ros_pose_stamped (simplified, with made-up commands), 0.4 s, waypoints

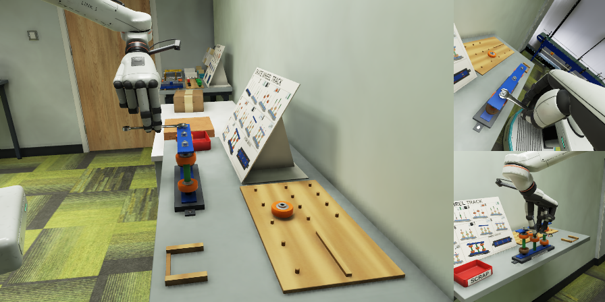R 525 50 960, 0 -6 -100, -31 -95 6, 8, tips 22 49 176, 34 79 178, 9 78 177, -14 61 79, -31 59 72. Base. Camera 313 -785 1192, 43 83 -35, 88 -47 -2
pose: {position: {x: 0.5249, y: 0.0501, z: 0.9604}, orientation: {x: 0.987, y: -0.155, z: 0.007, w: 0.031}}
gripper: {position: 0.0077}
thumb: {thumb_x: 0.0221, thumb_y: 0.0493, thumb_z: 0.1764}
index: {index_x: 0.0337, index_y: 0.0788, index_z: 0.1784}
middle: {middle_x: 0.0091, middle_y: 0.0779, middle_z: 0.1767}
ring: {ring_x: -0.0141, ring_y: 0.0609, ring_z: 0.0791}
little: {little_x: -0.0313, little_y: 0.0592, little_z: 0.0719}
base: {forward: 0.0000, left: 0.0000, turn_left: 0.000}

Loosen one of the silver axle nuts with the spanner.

pose: {position: {x: 0.5218, y: 0.0234, z: 0.9611}, orientation: {x: 0.999, y: 0.001, z: 0.011, w: 0.032}}
gripper: {position: 0.0000}
thumb: {thumb_x: 0.0247, thumb_y: 0.0727, thumb_z: 0.1683}
index: {index_x: 0.0314, index_y: 0.0678, index_z: 0.1744}
middle: {middle_x: 0.0084, middle_y: 0.0710, middle_z: 0.1736}
ring: {ring_x: -0.0143, ring_y: 0.0613, ring_z: 0.0787}
little: {little_x: -0.0308, little_y: 0.0592, little_z: 0.0720}
